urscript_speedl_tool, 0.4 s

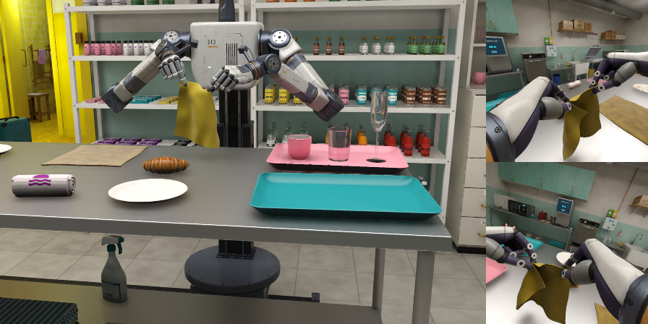R -193 136 1639, 40 78 -48, -14 -47 -87, 0, tips 14 39 125, 17 51 125, 7 45 63, -10 43 56, -22 41 51. L -102 159 1633, -74 67 -5, 33 43 84, 0, tips 17 -50 123, 15 -63 125, 7 -45 62, -10 -43 56, -22 -41 51. Base. Camera 1288, 0 24 97, 100 1 0

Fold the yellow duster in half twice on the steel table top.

speedl(in_tool([0.000, 0.000, 0.000, 0.00, 0.00, 0.00]), a=5) # right
rq_move(253) # right
set_thumb([0.000, 0.000, 0.000]) # right
set_index([0.000, 0.000, 0.000]) # right
set_middle([0.000, 0.000, 0.000]) # right
set_ring([0.000, 0.000, 0.000]) # right
set_little([0.000, 0.000, 0.000]) # right
speedl(in_tool([0.000, 0.000, 0.000, 0.00, 0.00, 0.00]), a=5) # left
rq_move(255) # left
set_thumb([0.000, 0.000, 0.000]) # left
set_index([0.000, 0.000, 0.000]) # left
set_middle([0.000, 0.000, 0.000]) # left
set_ring([0.000, 0.000, 0.000]) # left
set_little([0.000, 0.000, 0.000]) # left
set_base([0.000, 0.000, 0.000])
